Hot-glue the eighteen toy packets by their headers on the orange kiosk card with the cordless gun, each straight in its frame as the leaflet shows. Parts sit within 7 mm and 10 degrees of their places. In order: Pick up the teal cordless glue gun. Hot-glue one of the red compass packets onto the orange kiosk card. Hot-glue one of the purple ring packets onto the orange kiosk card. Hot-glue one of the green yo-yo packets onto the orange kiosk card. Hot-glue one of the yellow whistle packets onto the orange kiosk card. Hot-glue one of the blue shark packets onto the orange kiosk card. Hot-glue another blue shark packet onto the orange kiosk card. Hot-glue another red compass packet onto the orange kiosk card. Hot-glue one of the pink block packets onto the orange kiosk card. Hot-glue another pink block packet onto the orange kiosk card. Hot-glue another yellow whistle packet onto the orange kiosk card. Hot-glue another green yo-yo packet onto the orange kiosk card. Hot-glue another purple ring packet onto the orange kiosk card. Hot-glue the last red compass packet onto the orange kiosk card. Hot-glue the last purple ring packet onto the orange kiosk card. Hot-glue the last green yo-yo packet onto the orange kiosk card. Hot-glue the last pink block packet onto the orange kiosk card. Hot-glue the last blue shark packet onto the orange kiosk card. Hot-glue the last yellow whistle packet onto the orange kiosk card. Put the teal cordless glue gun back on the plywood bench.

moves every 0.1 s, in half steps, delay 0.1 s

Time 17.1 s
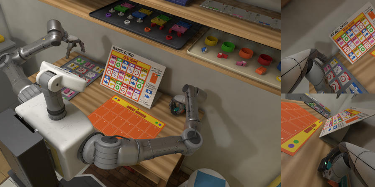C542 R580757495500600501426499567025t515529634i525574636m506567635r489565631e573705398 L413700554500600500439500421104t509510633i526388635m507387635r489457571e327699510

R495496476499458498500t502527491
R495496478497460499500t502527491e488490533
R495498476498460501500t502527491e488488530
R494498479500458500500t502527491
R495498476499458498500t502527491
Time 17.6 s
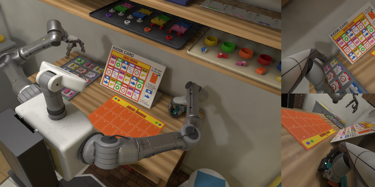C542 R578757490499600501407499536025t515529634i525573636m506567635r489565631e572704403 L413700554500600500439500421104t509510633i526388635m507387635r489457571e327699510

R493500477499458498500t502527491
R493502477497460499500t502527491
R495506480497462499500t502527491
R496510484499474498500t502527491
R497512490499488498500t502527490
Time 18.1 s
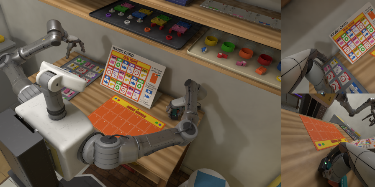C542 R577758485499600501400499502025t515529634i525573636m506567635r489565631e569703409 L413700554500600500439500421104t509510633i526388635m507387635r489457571e327699510

R500512491t502527491
R500508496t502527491
R500504496500500500500t502527491m500495498r500498500
Rt502527491
Rt502527491
R499500498t502527491r500499500
